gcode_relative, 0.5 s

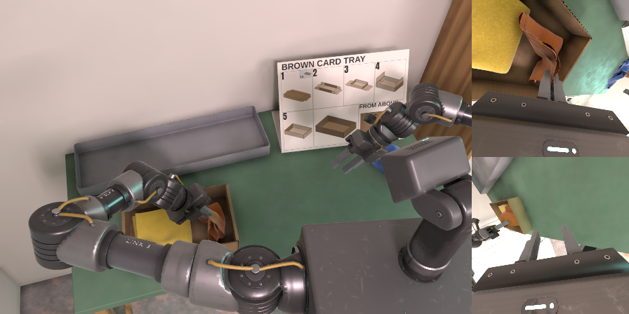R 508 -23 158, -10 63 -77, 9 -76 -64, 43. L 418 365 96, 20 -43 -88, 36 -80 48, 3. Base. Camera -242 295 1203, 61 -2 -79, -6 -100 -2

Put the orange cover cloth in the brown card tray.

T2 G91 G1 X-3.3 Y4.8 Z-4.2 A-1.5 B-0.6 C0.0 S0.0
